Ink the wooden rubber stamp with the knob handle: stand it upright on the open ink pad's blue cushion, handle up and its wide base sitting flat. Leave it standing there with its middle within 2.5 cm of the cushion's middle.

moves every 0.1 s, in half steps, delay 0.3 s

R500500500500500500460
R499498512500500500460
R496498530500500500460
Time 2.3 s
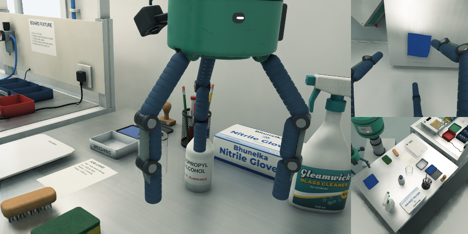C518 R509540329500600500491500600128e414384307

R495498556
R494496580502500500460
R493496596502500498460
R493496604502500498476
R490496608
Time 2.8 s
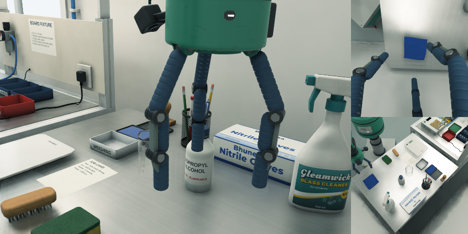C518 R508540341500600500491500600088e414385312

R490496608
R490496610
R492496608
R492496608504500500500
R490496608
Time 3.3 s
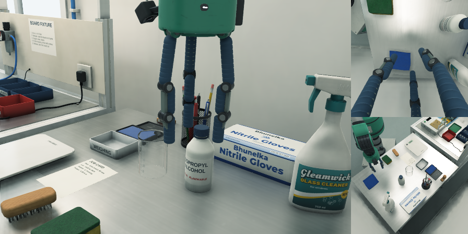C518 R505539370501600500491500600064e414387325

R490496608
R492498608502500498500
R492494608504500498500
R490496608
R490496608
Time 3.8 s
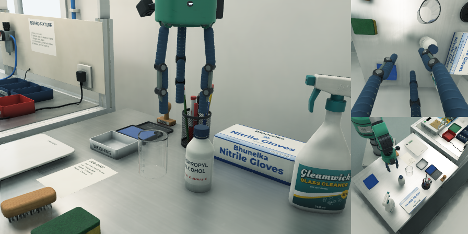C518 R503538399501600501491499600064e415392339

R492496608
R490496608
R492496608504500498500
R490496608
R492496608
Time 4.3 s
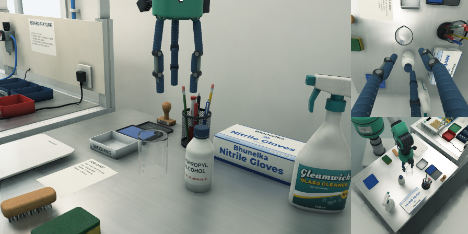C518 R500537429501600501491499600064e416400354

R492496608
R492496608
R490496606504500498500
R490498608
R490496608
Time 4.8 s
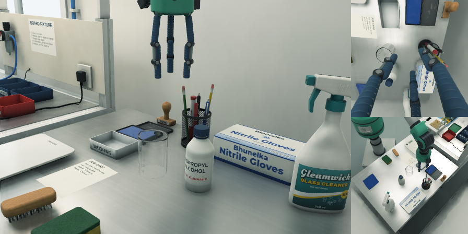C518 R498536459502600502491498600064e418411370

R492496608
R492500608504500498500
R492506608
R495524598
R498552584
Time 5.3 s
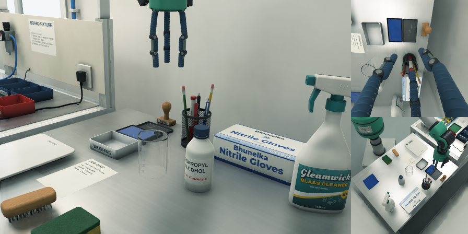C518 R495535488503600503491497600064e419428387

R499574560
R502588536504500498500
R503586516
R506574506
R504558502
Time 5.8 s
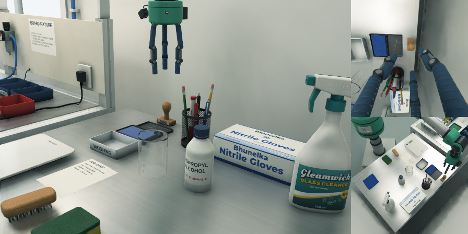C518 R494550508503600504492496600064e421455401

R504538502
R502522500502498498500
hold
hold
R500500500
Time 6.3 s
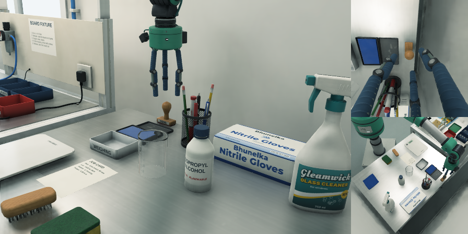C518 R495564509503600505491495599064e422462402

hold
R500508500
R500518498
R502534498
R504542500500502500500
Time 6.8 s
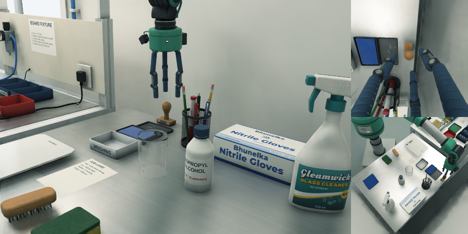C518 R495564509504600506491495599064e422462402

R504544502
R502540502
R500528500502500500485
R500520500
R500512500
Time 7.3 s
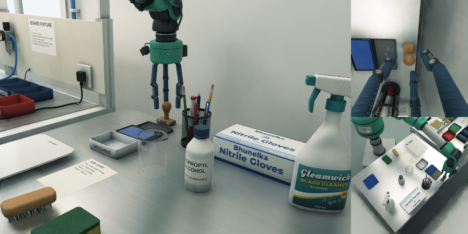C518 R495575509504600505492495600064e423470403

R500506500
hold
R500498500500500500462
hold
hold
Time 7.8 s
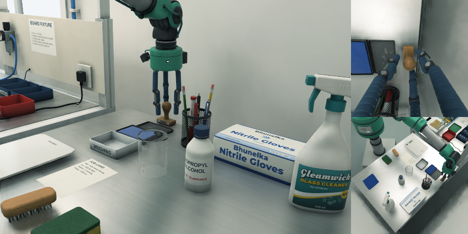C518 R496578509504600506492494599049e423472403

hold
R500498500
Re496510496
hold
hold
hold
